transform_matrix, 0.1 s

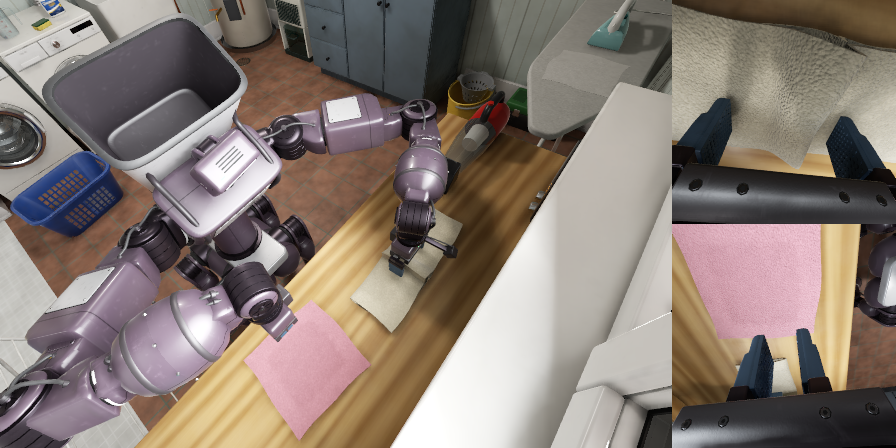R 604 -167 176, -1 -1 -100, -100 3 1, 26. L 689 186 32, 0 -1 -100, 3 -100 1, 94. Camera 879 -204 820, -43 37 -82, 76 64 -11
right matrix: -0.025 -1.000 -0.010 0.604 -1.000 0.025 -0.007 -0.167 0.007 0.010 -1.000 0.176; gripper: 0.026
left matrix: 0.999 0.032 -0.002 0.689 0.032 -0.999 -0.013 0.186 -0.003 0.013 -1.000 0.032; gripper: 0.094

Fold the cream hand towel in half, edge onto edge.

right matrix: -0.025 -1.000 -0.011 0.604 -1.000 0.025 -0.007 -0.167 0.007 0.011 -1.000 0.176
left matrix: 0.999 0.032 -0.004 0.687 0.032 -0.999 -0.013 0.186 -0.004 0.013 -1.000 0.025
